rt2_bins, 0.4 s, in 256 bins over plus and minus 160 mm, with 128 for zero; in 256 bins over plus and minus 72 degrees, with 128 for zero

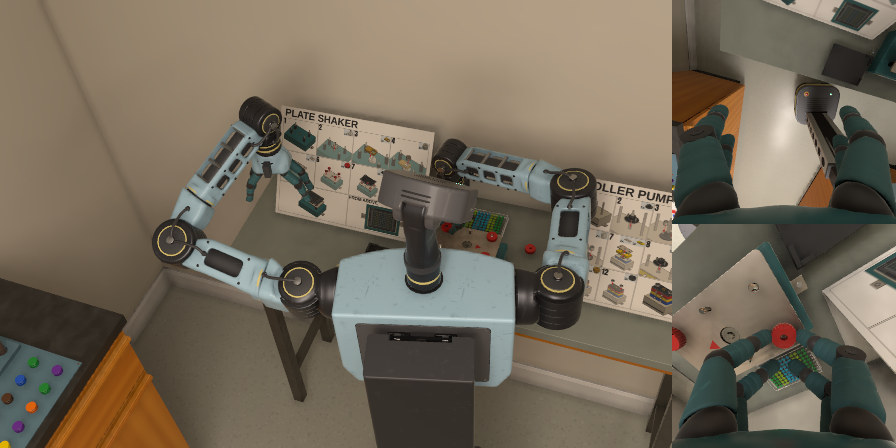R 501 -29 107, 0 0 -100, 72 69 0, 22, tips 19 -19 131, 19 19 131, -19 12 129, -19 -12 129. L 379 347 345, 0 0 -100, 0 -100 0, 112, tips 19 66 131, 19 -66 131, -19 -66 131, -19 66 131. Base. Camera -830 -96 1638, 64 17 -75, 12 -98 -12

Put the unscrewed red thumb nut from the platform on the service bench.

0 127 128 141 128 128 128 239 128 128 128 128 128 128 128 128 128 128 128 128 128 128 128 128 128 128 0 128 128 128 128 128 128 128 128 128 128 128 128 128 128 128
